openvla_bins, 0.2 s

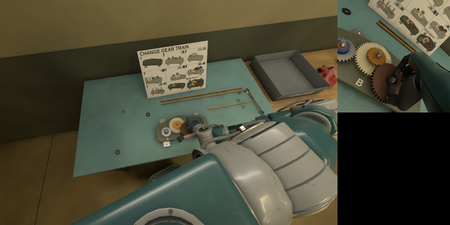R 115 91 743, -1 43 91, -19 -89 42, 12, tips 18 28 107, 17 64 108, 6 45 65, -10 42 57, -22 41 52. Base. Camera 1615, 0 -45 -90

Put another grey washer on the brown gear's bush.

128 130 130 128 130 127 0 128 128 128 128 128 128 128 128 128 128 128 128 128 128 128 128 128 128
